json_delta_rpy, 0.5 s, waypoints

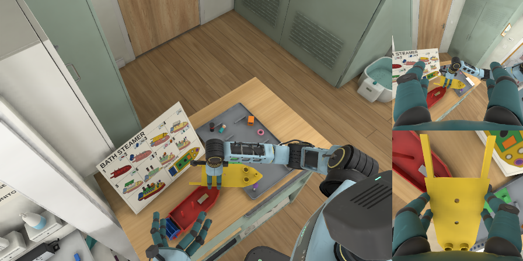R 465 -225 113, 3 -3 -100, 43 -90 4, 93, tips 18 -55 131, 19 54 132, -19 53 133, -19 -56 132. L 416 73 493, 25 -95 -18, -87 -30 38, 112, tips 19 66 131, 19 -66 131, -19 -66 131, -19 66 131. Base. Camera 254 215 1241, 28 -45 -85, -89 -45 -6

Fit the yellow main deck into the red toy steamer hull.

{"right": {"position": {"x": 38.0, "y": 146.7, "z": 6.4}, "rotation": {"roll": 1.1, "pitch": 1.8, "yaw": 36.1}, "grip": 0.70, "thumb": {"thumb_x": 0.0, "thumb_y": 39.0, "thumb_z": -2.0}, "index": {"index_x": 0.0, "index_y": -55.5, "index_z": -9.1}, "middle": {"middle_x": 0.0, "middle_y": -54.6, "middle_z": -9.1}, "ring": {"ring_x": 0.0, "ring_y": 56.0, "ring_z": -8.0}}, "left": {"position": {"x": 0.0, "y": 0.6, "z": 0.0}, "rotation": {"roll": 0.0, "pitch": -0.1, "yaw": 0.0}}, "base": {"forward": -0.1, "left": 0.2, "turn_left": 0.0}}
